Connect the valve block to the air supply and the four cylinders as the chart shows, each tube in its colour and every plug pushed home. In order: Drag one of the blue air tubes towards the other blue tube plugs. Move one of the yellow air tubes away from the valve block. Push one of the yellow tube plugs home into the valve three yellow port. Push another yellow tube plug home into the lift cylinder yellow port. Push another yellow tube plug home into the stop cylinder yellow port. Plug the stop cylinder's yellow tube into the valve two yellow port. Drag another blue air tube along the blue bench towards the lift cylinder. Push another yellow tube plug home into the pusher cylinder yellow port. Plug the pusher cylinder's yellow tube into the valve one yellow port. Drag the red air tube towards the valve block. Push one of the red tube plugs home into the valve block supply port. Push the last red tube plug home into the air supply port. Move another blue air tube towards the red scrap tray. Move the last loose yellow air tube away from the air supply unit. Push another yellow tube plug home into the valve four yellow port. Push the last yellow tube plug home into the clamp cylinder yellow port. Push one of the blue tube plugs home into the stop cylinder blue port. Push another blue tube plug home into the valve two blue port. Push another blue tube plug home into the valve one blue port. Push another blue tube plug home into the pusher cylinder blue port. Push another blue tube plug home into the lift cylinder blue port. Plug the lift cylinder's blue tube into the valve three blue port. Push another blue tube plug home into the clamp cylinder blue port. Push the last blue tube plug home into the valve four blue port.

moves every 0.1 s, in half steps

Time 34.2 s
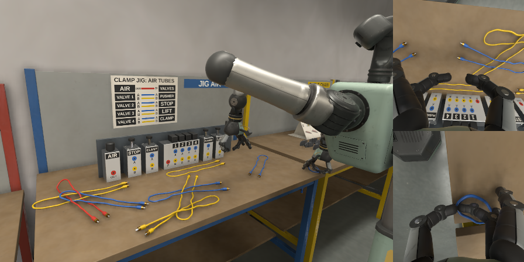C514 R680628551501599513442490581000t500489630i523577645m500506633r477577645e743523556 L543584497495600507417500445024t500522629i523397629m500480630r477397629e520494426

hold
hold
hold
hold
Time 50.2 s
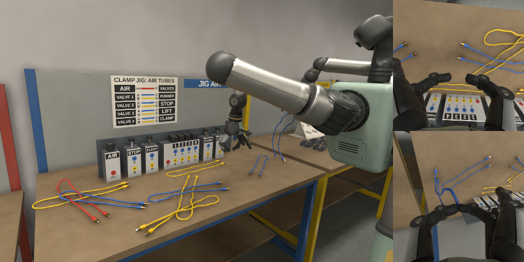C514 R643551582463593497433471432000t500490630i523576646m500506633r477577646e736486550 L543584497495600507417500445024t500522629i523397629m500480630r477397629e520494426

R472558439503490495500i500499501m500482487r500498501e481510514
R472556438501490496500i500501500r500501499e477506514
R474556439500490494500t500513491i500502499m500480485r500502499
R475558441500490494500r500503499
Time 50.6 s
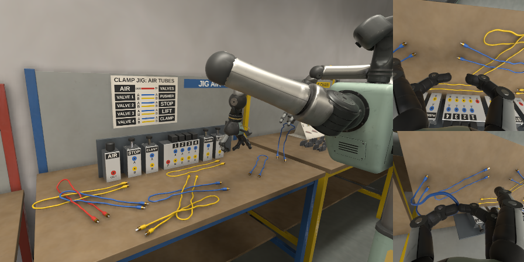C514 R637563571467594496436475427000t500490631i523576646m500506633r477575646e732487553 L543584497495600507417500445024t500522629i523397629m500480630r477397629e520494426

R473558441501492496500t500512492m500481487
R473558441501492496500
R475556441501490496500i500501500
R474558437503490495500e441502519
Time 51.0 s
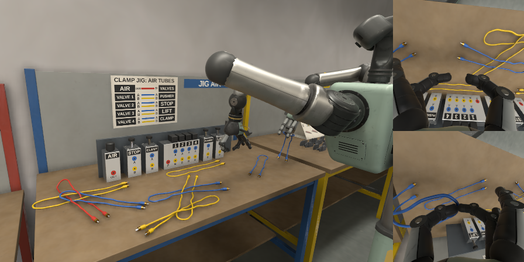C514 R631578557473596494441478422000t500489631i523577645m500506633r477578646e723489557 L543584497495600507417500445024t500522629i523397629m500480630r477397629e520494426

R474558439503490495500e434502517
R474560439500490494500e430508518
R473558441500490494500
R473556441503490495500
